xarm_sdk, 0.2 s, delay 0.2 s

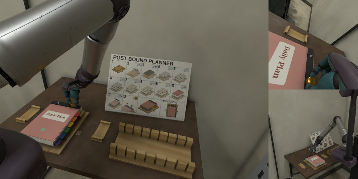R 549 65 81, -1 1 -100, 38 92 0, 8, tips 15 29 124, 16 60 125, 7 44 64, -10 41 57, -22 41 52. Base. Camera -56 -287 592, 84 9 -53, 15 -99 7
arm.set_servo_cartesian([548.8, 65.1, 81.4, 179.8, -0.4, 157.6])
arm.set_gripper_position(71)
arm.move_thumb(15.0, 29.0, 124.2)
arm.move_index(15.6, 59.8, 125.2)
arm.move_middle(6.9, 44.3, 63.6)
arm.move_ring(-9.8, 40.8, 57.0)
arm.move_little(-21.8, 41.2, 51.6)
base.move(0.0, 0.0, 0.0)

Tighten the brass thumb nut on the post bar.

arm.set_servo_cartesian([548.8, 62.9, 81.8, 179.7, -0.3, 97.5])
arm.set_gripper_position(0)
arm.move_thumb(17.0, 47.0, 119.2)
arm.move_index(18.0, 44.1, 119.4)
arm.move_middle(6.9, 45.1, 62.4)
arm.move_ring(-9.8, 41.8, 56.0)
arm.move_little(-21.4, 41.2, 51.3)
base.move(0.0, -0.2, 0.0)
